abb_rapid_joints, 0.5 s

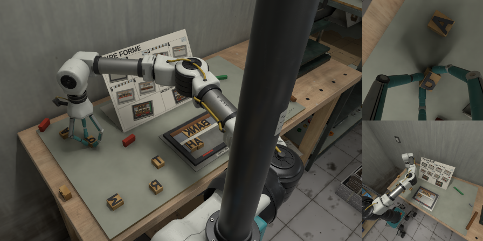R joints 95 20 -95 62 -86 87 -54, 654 -46 35, 0 0 -100, 10 -99 0, 26, tips 0 -3 198, 26 13 199, -23 12 199. Torso joints 327. Base. Camera -116 242 854, 53 -52 -67, -66 -75 5
MoveAbsJ [95.2,20.4,-95.4,62.3,-86.1,86.7,-54.2], vmax, fine, tool0;
g_MoveTo 26.1;
Set_thumb [0.0,-3.4,197.9];
Set_index [26.0,13.5,199.4];
Set_middle [-22.6,12.2,199.2];
Set_torso [327.4];
Set_base [0.0,0.0,0.0];

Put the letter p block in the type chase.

MoveAbsJ [97.5,20.7,-94.5,62.6,-84.9,89.4,-52.4], vmax, fine, tool0;
g_MoveTo 11.1;
Set_thumb [0.0,-1.4,197.9];
Set_index [15.0,10.4,196.4];
Set_middle [-12.7,9.6,197.0];
Set_base [0.0,-0.1,0.0];
